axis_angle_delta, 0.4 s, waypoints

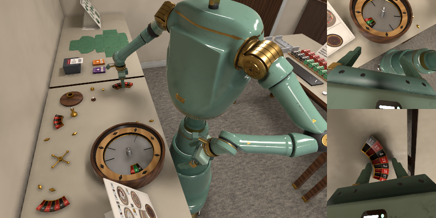R 124 -601 860, 0 0 -100, -42 -91 0, 57. L 267 194 1026, 27 -58 -77, -90 -43 0, 110. Base. Camera 669 512 1754, -47 -56 -68, -78 62 3

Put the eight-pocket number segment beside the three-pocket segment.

right position: 0.3 0.1 0.0
base: 0.0 0.0 0.0
